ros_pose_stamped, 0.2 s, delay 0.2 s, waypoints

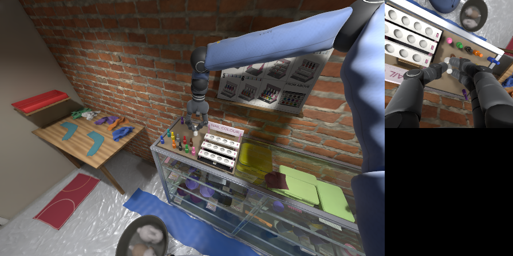R 706 -23 1297, 2 6 -100, 9 99 6, 4, tips 0 -14 177, 15 10 177, -15 15 179. Base. Head 0 40. Camera 144 -5 1768, 76 0 -65, 0 -100 0
pose: {position: {x: 0.7056, y: -0.0232, z: 1.2968}, orientation: {x: 0.045, y: 0.999, z: 0.028, w: 0.006}}
gripper: {position: 0.0038}
thumb: {thumb_x: 0.0000, thumb_y: -0.0141, thumb_z: 0.1765}
index: {index_x: 0.0152, index_y: 0.0096, index_z: 0.1767}
middle: {middle_x: -0.0152, middle_y: 0.0148, middle_z: 0.1788}
base: {forward: 0.0000, left: 0.0000, turn_left: 0.000}
head: {pan: -0.001, tilt: 0.701}

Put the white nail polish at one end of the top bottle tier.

pose: {position: {x: 0.6935, y: -0.1152, z: 1.3008}, orientation: {x: 0.155, y: 0.988, z: 0.023, w: 0.006}}
gripper: {position: 0.0000}
thumb: {thumb_x: 0.0000, thumb_y: -0.0121, thumb_z: 0.1755}
index: {index_x: 0.0152, index_y: 0.0108, index_z: 0.1767}
middle: {middle_x: -0.0152, middle_y: 0.0107, middle_z: 0.1768}
base: {forward: 0.0002, left: 0.0000, turn_left: 0.000}
head: {pan: 0.002, tilt: 0.701}
